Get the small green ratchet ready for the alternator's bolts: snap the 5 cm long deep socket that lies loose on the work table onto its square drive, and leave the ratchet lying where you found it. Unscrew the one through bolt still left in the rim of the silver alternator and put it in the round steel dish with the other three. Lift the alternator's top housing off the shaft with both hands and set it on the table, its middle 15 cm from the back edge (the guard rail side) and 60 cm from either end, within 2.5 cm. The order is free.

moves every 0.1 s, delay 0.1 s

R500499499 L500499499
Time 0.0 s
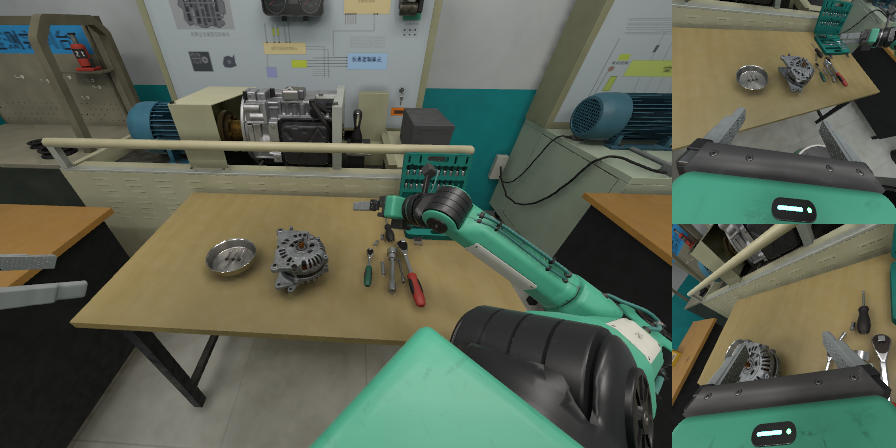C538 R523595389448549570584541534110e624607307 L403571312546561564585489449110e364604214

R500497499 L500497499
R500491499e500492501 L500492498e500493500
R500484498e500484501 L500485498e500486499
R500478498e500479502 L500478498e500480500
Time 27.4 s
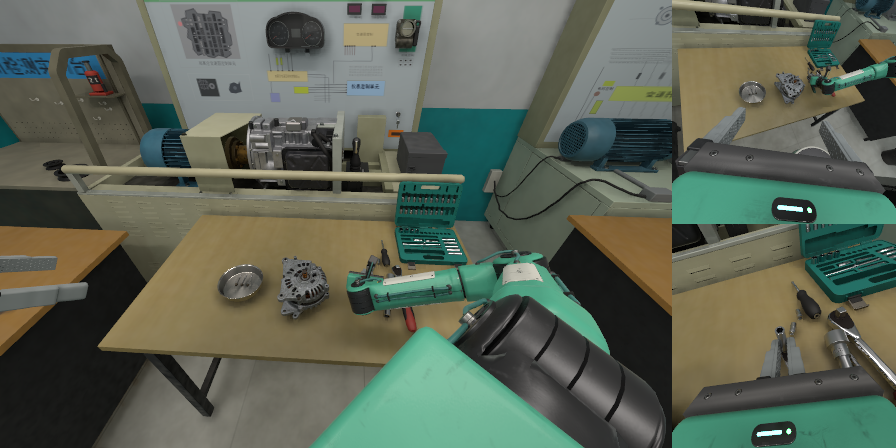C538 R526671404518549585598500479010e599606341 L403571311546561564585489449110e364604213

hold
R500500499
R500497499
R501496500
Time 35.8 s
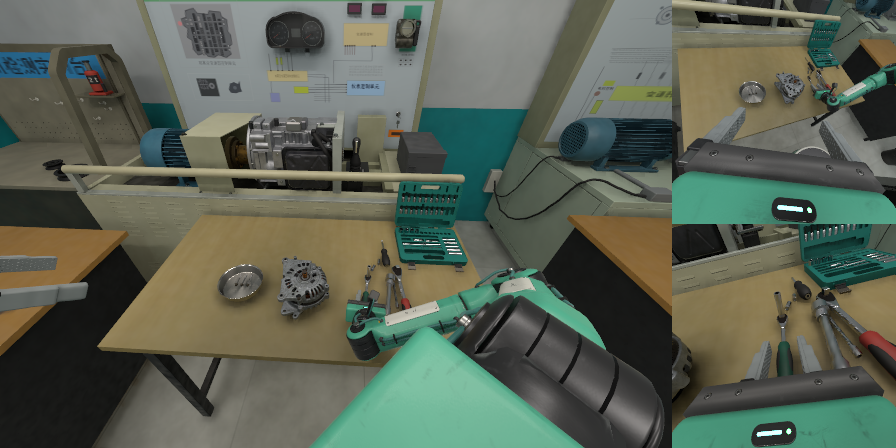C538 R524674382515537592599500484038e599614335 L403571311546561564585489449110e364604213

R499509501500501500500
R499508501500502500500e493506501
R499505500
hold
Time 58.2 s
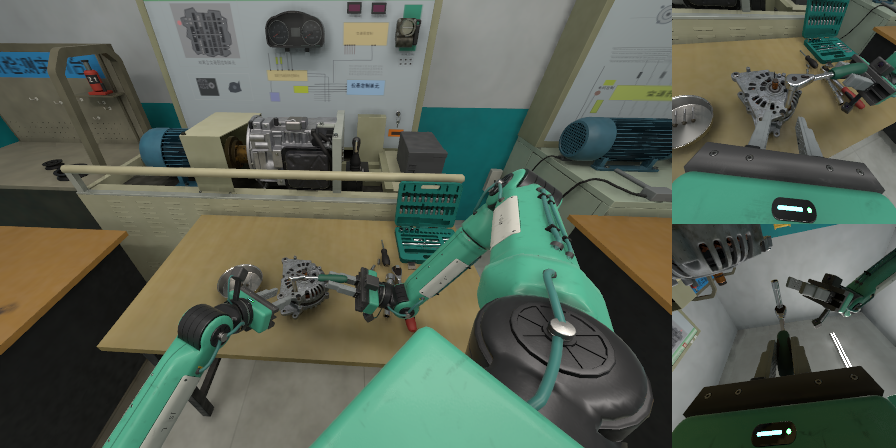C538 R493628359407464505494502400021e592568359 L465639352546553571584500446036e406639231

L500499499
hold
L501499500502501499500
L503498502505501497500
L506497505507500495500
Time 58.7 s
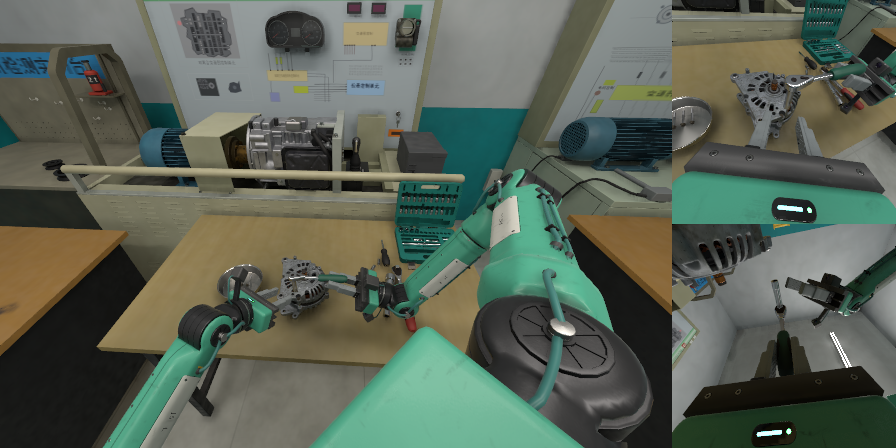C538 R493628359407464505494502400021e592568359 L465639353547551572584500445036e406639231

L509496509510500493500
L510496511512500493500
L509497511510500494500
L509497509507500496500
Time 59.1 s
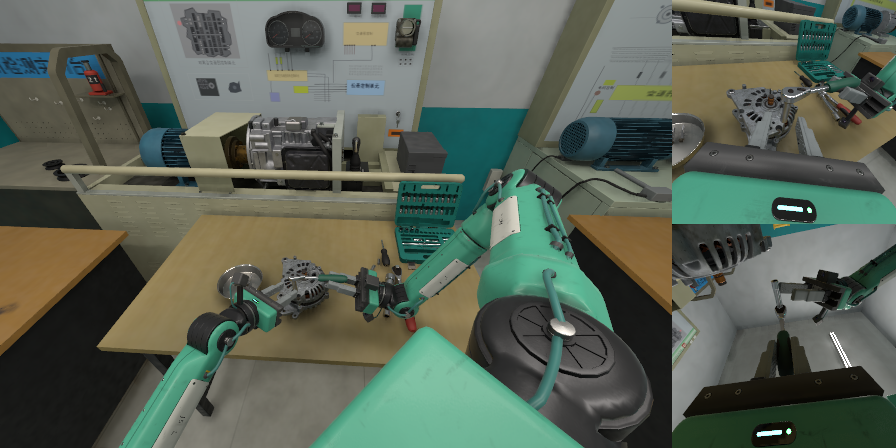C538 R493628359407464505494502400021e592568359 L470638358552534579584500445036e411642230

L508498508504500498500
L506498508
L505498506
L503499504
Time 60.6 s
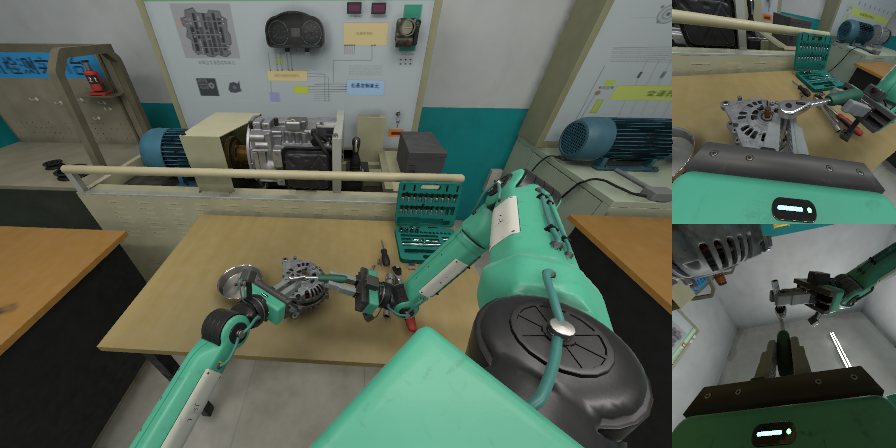C538 R493628359407463505494502400021e592568359 L473638363552531580584500445011e414641233

hold
R500499499500500500523
hold
hold
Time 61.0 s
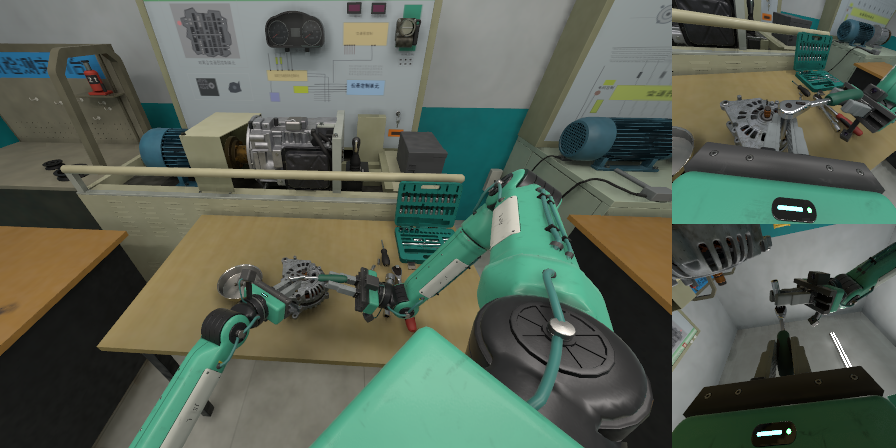C538 R493628359407464506493501400025e592568359 L473638363552531579583500445011e414641233

hold
hold
R508498498502500499500
R519497497504501499500e521498487
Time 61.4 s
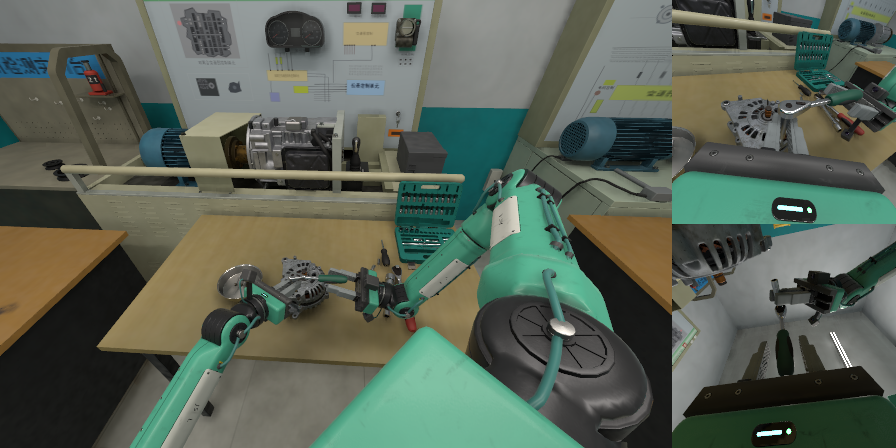C538 R495628359407464505493502400044e594568358 L473638363552531580584501445011e414641233

R526496496506502499500e527499482
R528496496507503498500e528497480
R526496497507502498500e526496480
R525496497506502499500e523497480
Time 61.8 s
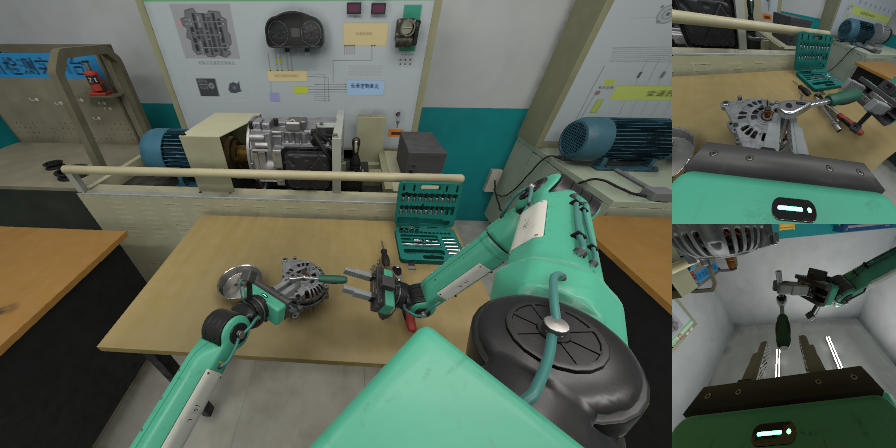C538 R504627358406465506490511401044e603567351 L473638363552531580584501445011e413641233

R518497498505501499500
hold
hold
hold
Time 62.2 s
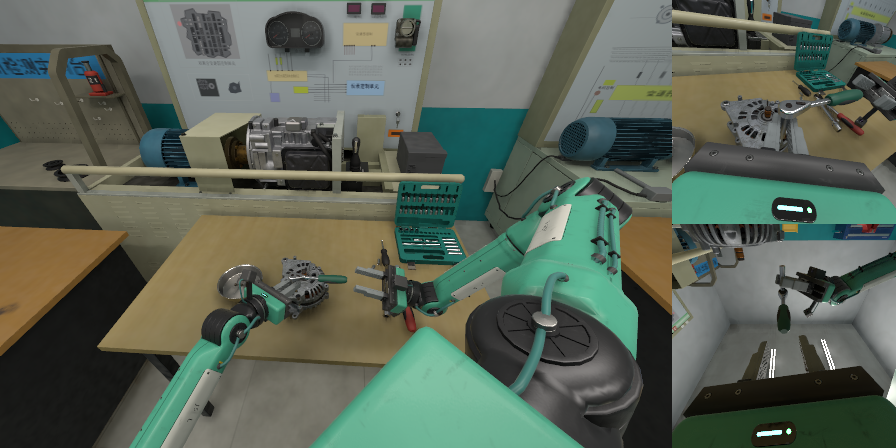C538 R510626358406466505489516402044e610566345 L473638363552531580584501445011e413641233

L500498498
hold
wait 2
R501495500502502496500
R503491503505504490500
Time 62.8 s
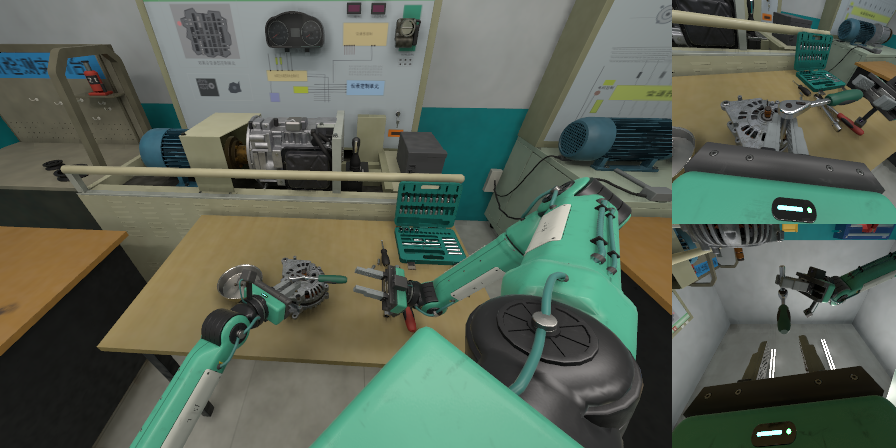C538 R510626358406467505489517402044e612565344 L473638363552531580584501445011e413641233

R505486505509505485500e532484467
R506482506511505482500e531478463 Le500499501
R506481507511506480500e526474464 Le499500501
R507482508511507480500e521471467
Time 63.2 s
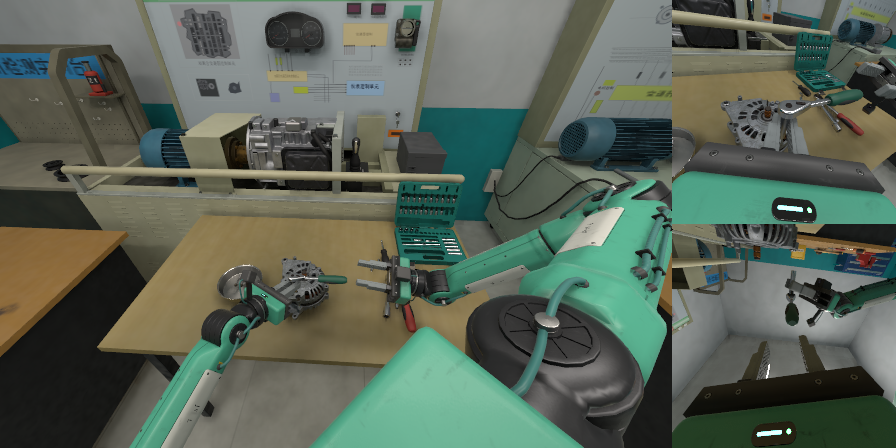C538 R512621360402485508487530406044e622559332 L473638363552531580584501445011e413642233

R507481508511507480500e515470471
R507482508511506480500e510468476
R508481508511506480500e506468478
R507481508511506481500e503470481
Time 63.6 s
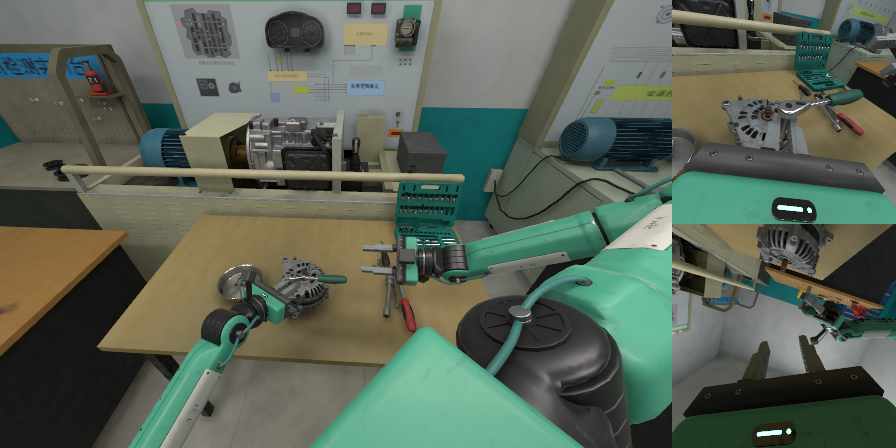C538 R515614364403513518491549413044e630545319 L473638363552531580584501445011e413641233

R506484506509505484500e501472486
R505488504507504488500e498479492
R503493502504502494500e499489496
hold
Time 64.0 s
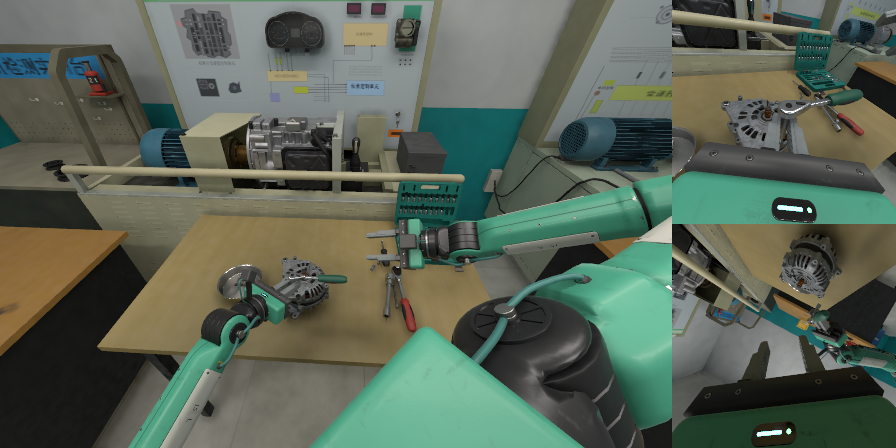C538 R518607368411534529498563422044e630533312 L473638363552531580584501445011e413641234

hold
hold
R500498498500500500500
hold
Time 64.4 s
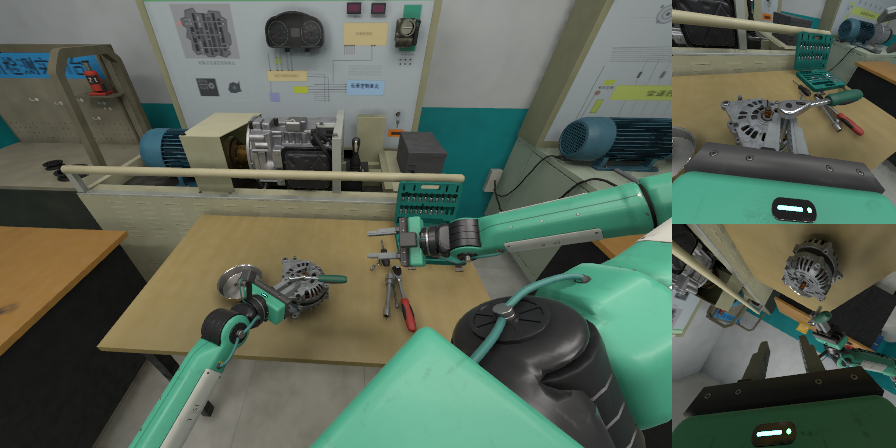C538 R518607368411534529498563422044e630532312 L473638363552531580584501445011e413641233

R500500501500501499500
R500503507501502498500
R501507515501503495500e495502512
R502512522501504493500e492501517
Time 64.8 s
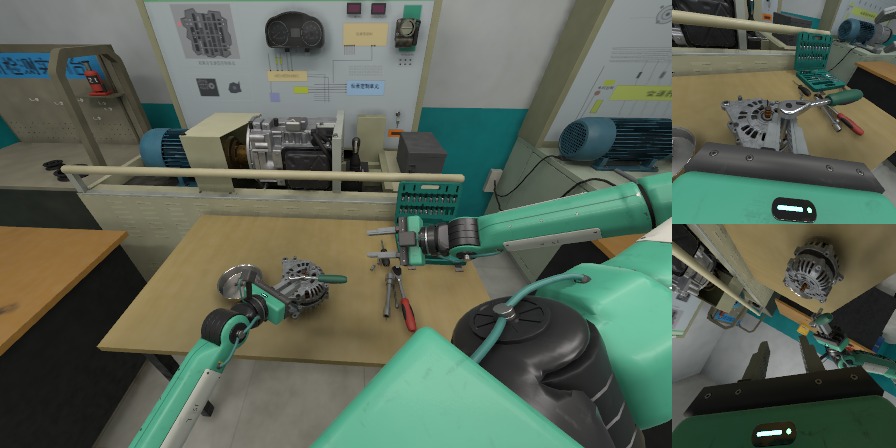C538 R518607369412535531498563423044e630533312 L473638363552531580584501445011e413641234

R502517528500505491500e491505521
R502520533500506488500e489508524
R502524535499507486500e489511526
R502528533496506485500e486516528
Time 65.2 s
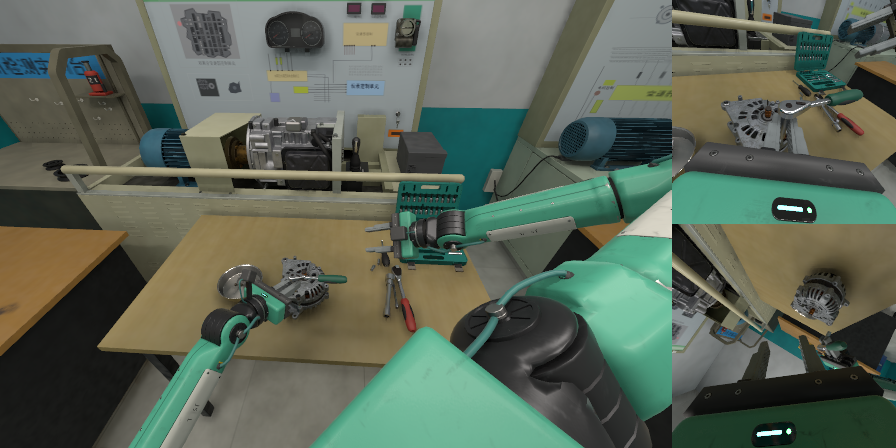C538 R518616384422549538502563423044e625536324 L473638363552531580584501445011e413641233

R502532530493505485500e485519529
R501534524490503485500
R498535516487501487500
R495534505483498490500e485533524
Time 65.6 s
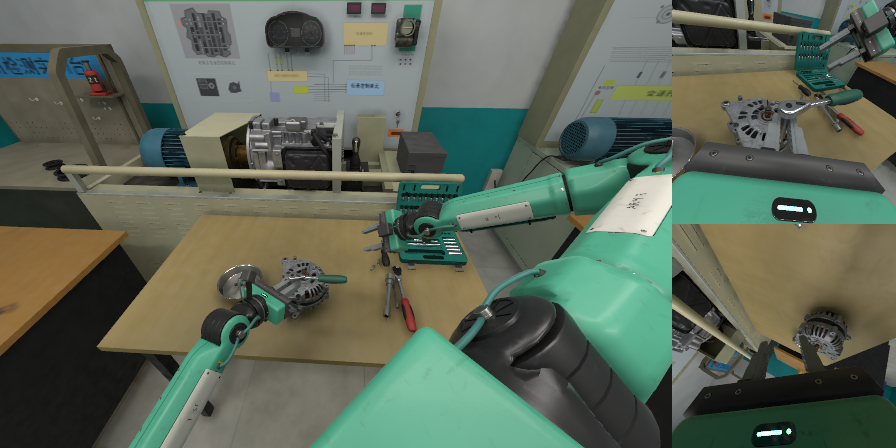C538 R519629396435567536510554417044e620542333 L473638363552531580584501445011e413641233

R492531495480495493500e485535521
R489527486477493497500e488539515
R486519480476491503500e490539512
R485510477477490509500e491540507 Le501500502
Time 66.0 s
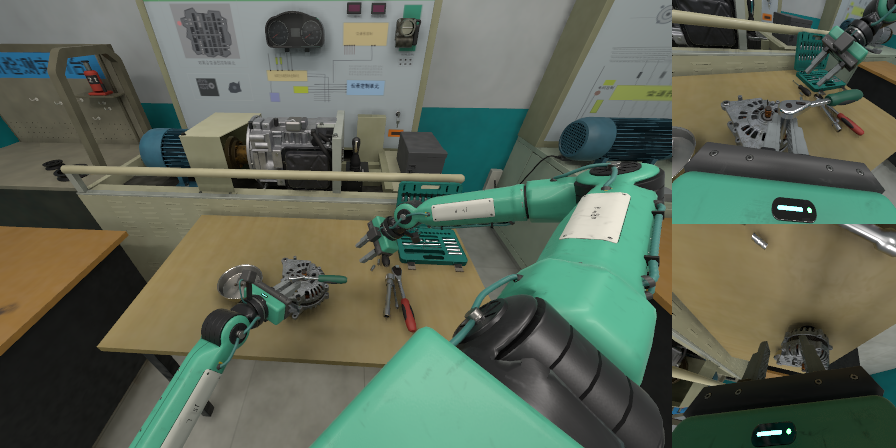C538 R515645394441581505522522405044e614561342 L473638363552531580584501445011e413641233

R486501476478489514500e494541502
R489494475477489519500e496545497
R493485482482491522500e498539494
R497480487486493523500e498534493
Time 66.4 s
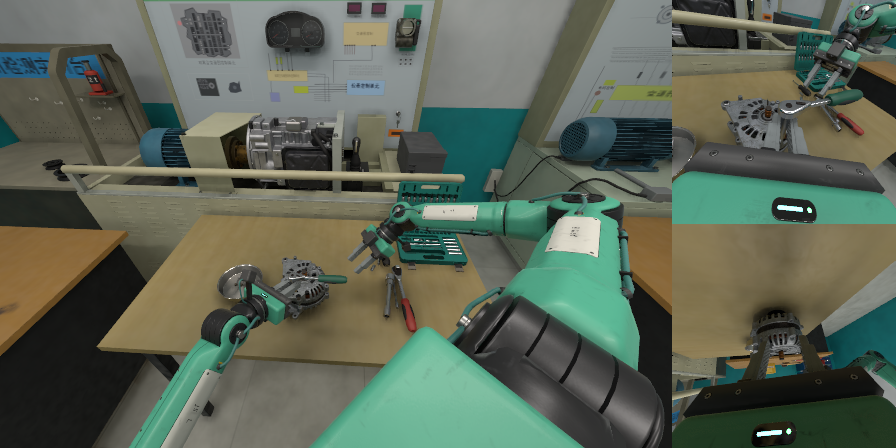C538 R510646386429566473534499406044e612574342 L473638363552531580584501445011e413641233

R501479491489495523500e499531491
R505479495492497521500e500527490
R507482498495498518500
R507485499496499515500
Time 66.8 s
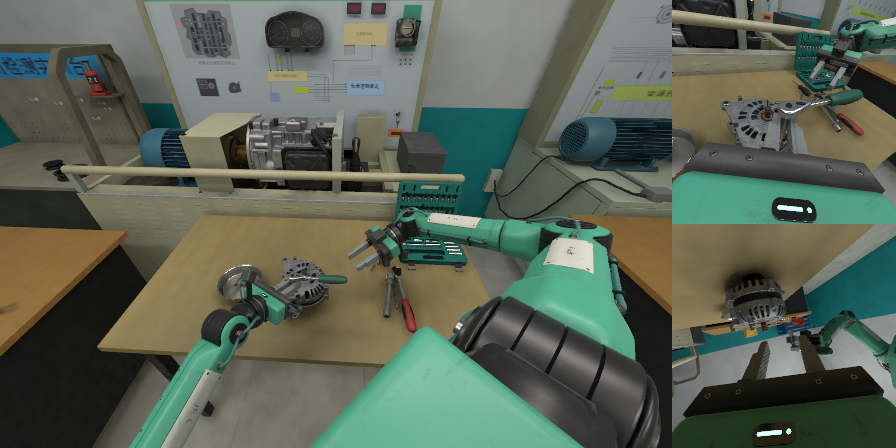C538 R510638383416534458543496410044e613585338 L473638363552531580584501445011e413641233

R506489499498500511500
R503494499499501506500
R501497498
hold
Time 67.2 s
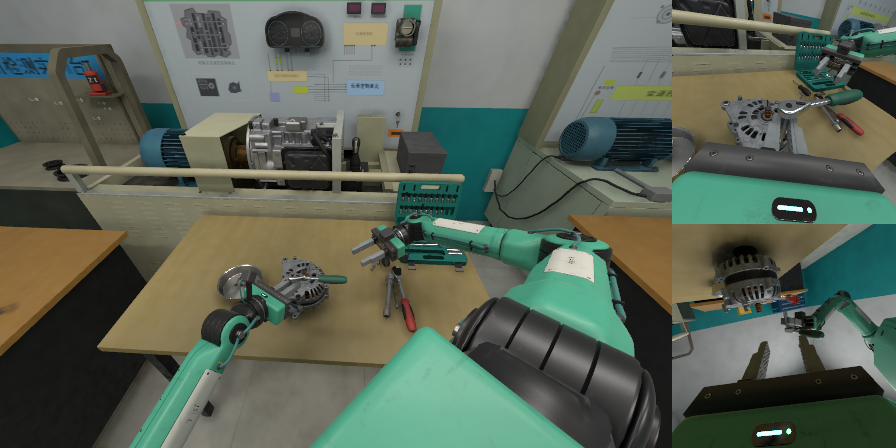C538 R513633383411517457544500410044e613590336 L473638363552531580584501445011e413641233

hold
L500500499500497499500
L500501500500494499500
L500502500501492500500
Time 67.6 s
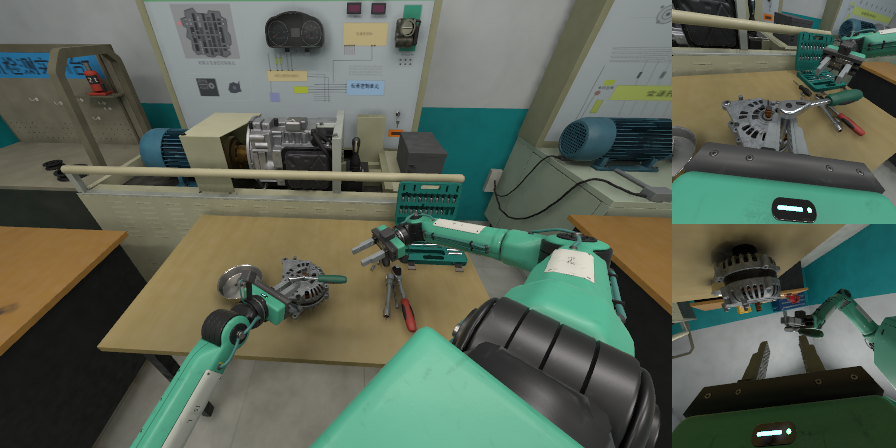C538 R513633383411517457543500410044e613590336 L473638363551531580585500447011e415642233

L500502500501490500500
L499503500500489500500
L500503501500489500500
L499503501500488499500
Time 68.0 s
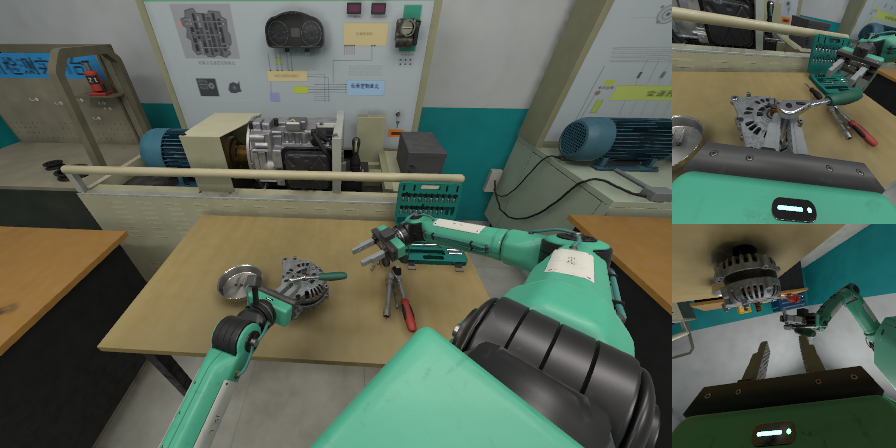C538 R513633383411517457544500410044e613590336 L472640364537531588592501461011e430649229

L499503500500490499500
L500501499501495500500
L499499498501498500500
hold
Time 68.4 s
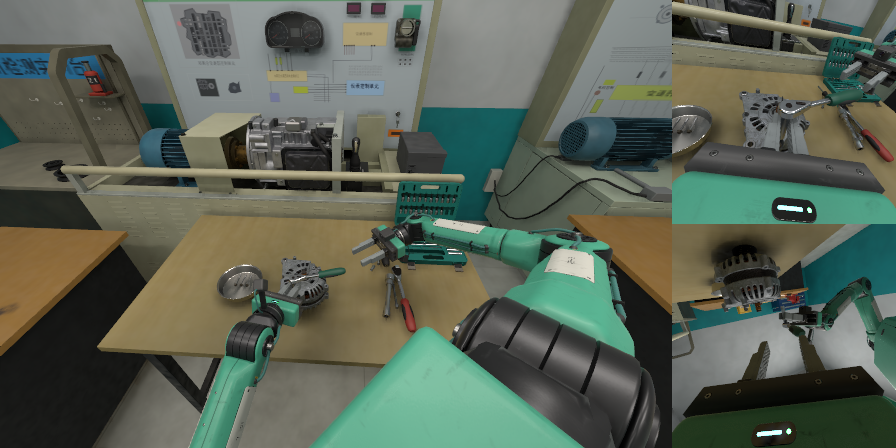C538 R513633383411517457543500410044e613590336 L472641364527531591596501472011e439651226

L500498499
L501498499
hold
hold
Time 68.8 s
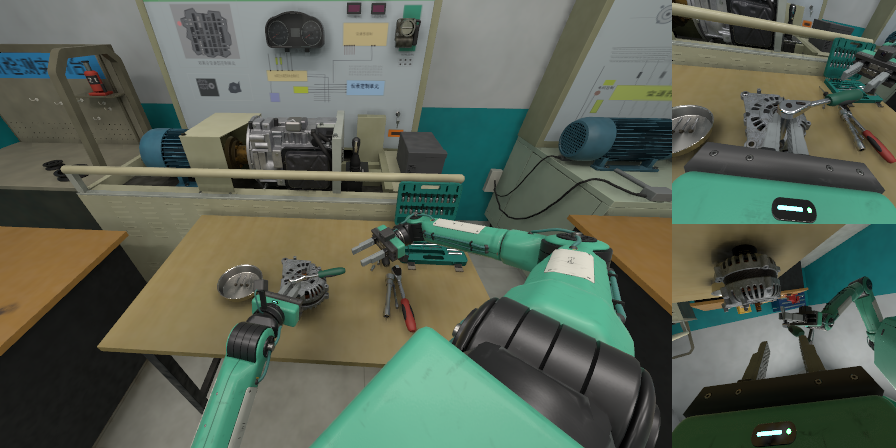C538 R513633383411517457543500410044e613590336 L472641364526531591596501472011e439651226

hold
L500502500500501499500
L500505501500502499500
L500507501500502500500
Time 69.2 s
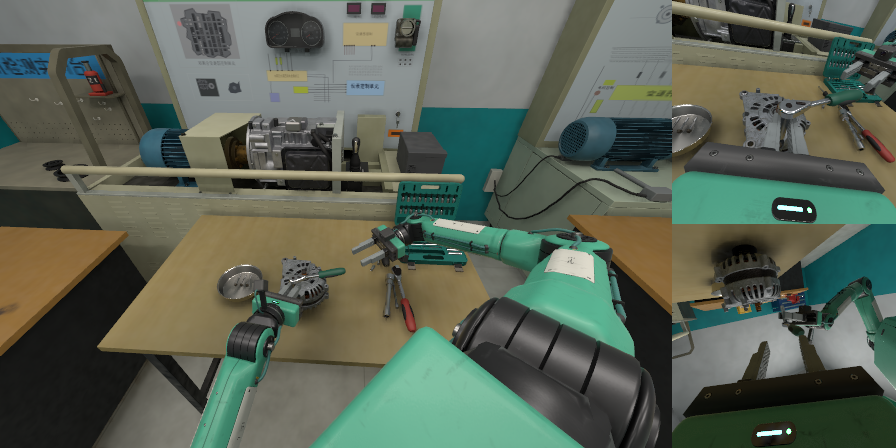C538 R513633383411517457543500410044e613590336 L472642365528531591596500471011e438651227

L500506501500502500500
L500503500
hold
hold
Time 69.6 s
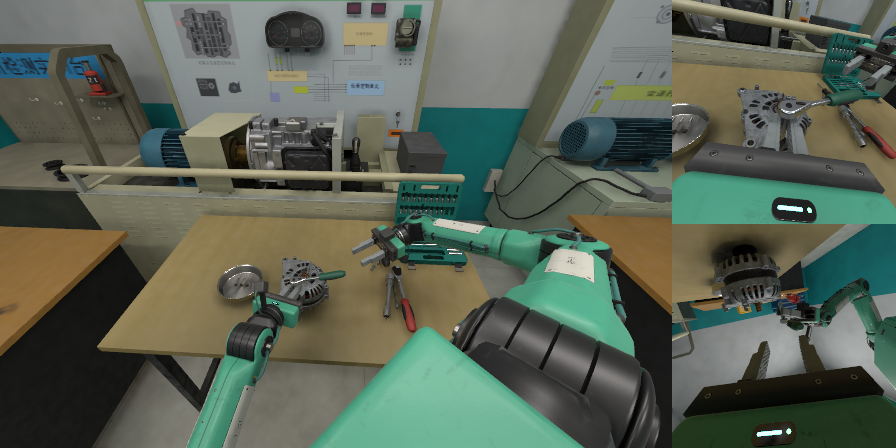C538 R513633383411517457543500410044e613590336 L472645365529531590595500469011e436651227

hold
L500498499500500499500
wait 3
L500499499
L501500499
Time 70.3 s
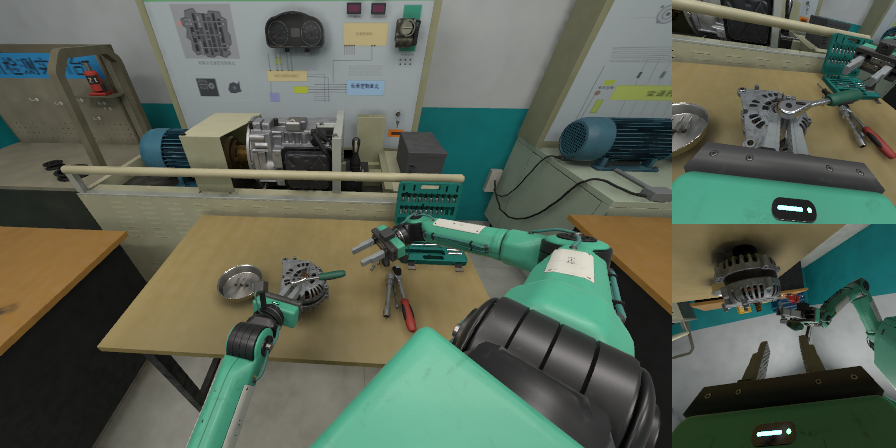C538 R513633383411517457543500410044e613590336 L472645366530531590595500469011e436651228

L502502499
L502503499
L501503499
L500503498
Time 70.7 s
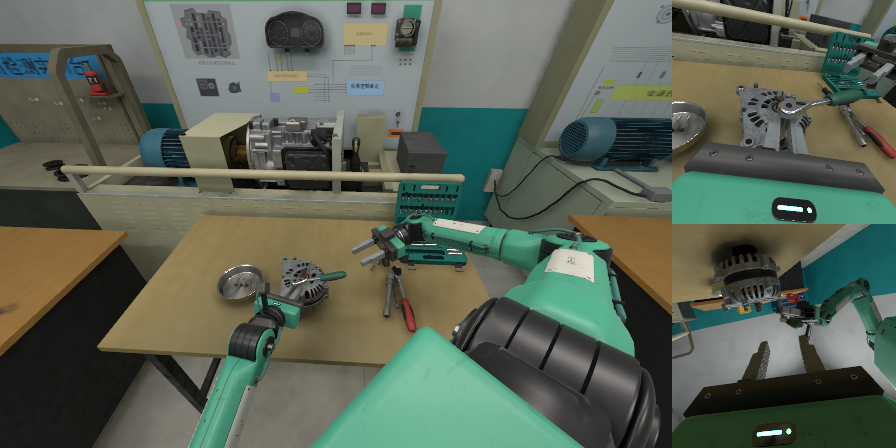C538 R513633383411517457543500410044e613590336 L473647366530531590595500469011e436651227

L500504498
L500504498
L500503499
L500501499
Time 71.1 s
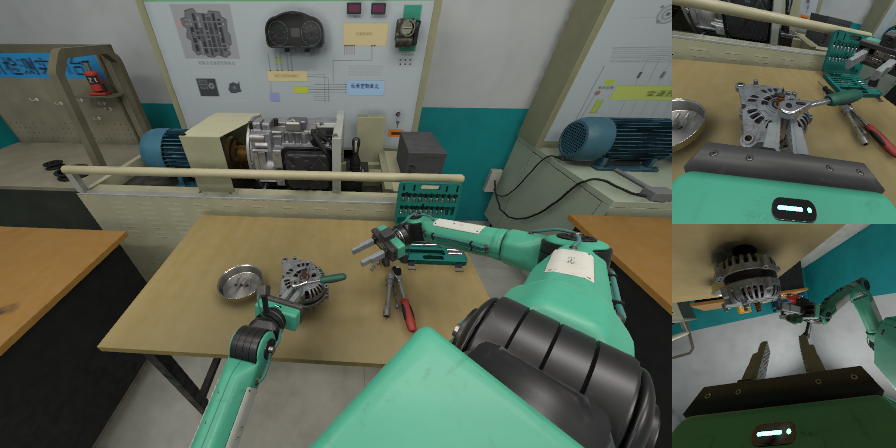C538 R513633383411517457543500410044e613590336 L473649366530531590595500469011e436651227

hold
L500499498
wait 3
L500500499
L500502499
hold
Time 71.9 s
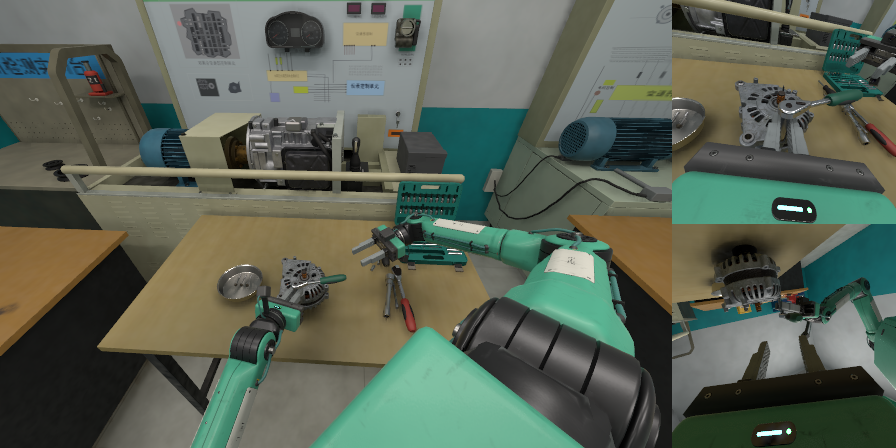C538 R513633383411517457543500410044e613590336 L473650366530531590595500469011e436651227

hold
hold
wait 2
R499504492499504503503
R498509486498509506500
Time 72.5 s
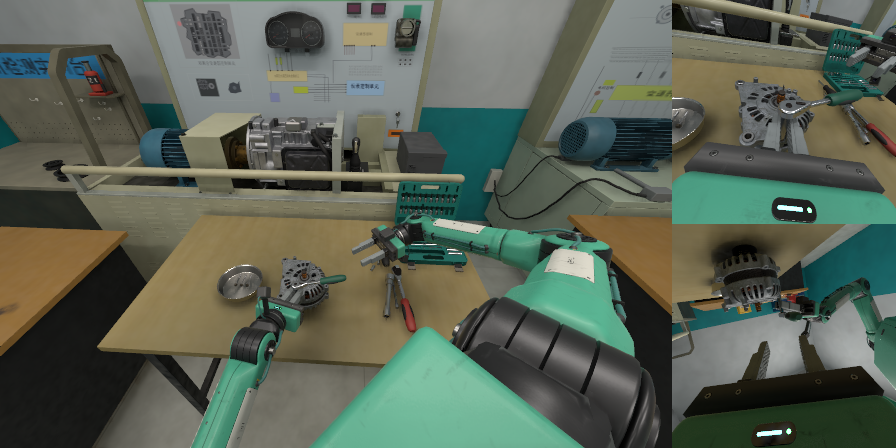C538 R513633383411517458543500410044e613590336 L473650366530531590595500469011e436651227

R498510483498511508500
R498510483498511508500
R498511483498511507503
R499510485498510506495
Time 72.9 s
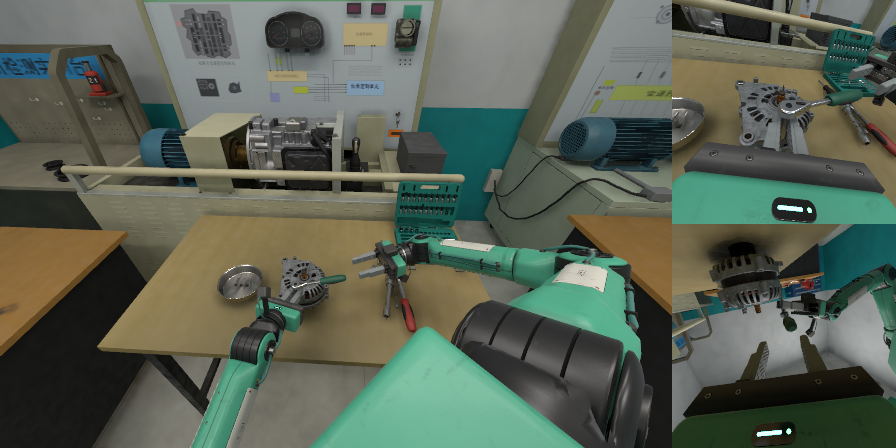C538 R512639376404505472528500404047e618593328 L473650366530531590595500469011e436651227

R500505491499506504500
hold
hold
hold
R500499498
